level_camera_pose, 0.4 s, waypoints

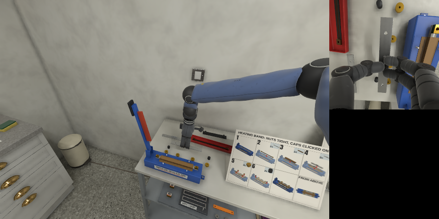R 135 660 621, 0 100 1, -34 1 -94, 0, tips 0 -11 159, 15 8 160, -15 8 160. Camera 767, 0 54 84, 100 0 0
R534665405500600501466501406000t500500500i500500500m500500500

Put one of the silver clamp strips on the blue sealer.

R518662380500600500466500406000t500508495i500493496m500493496
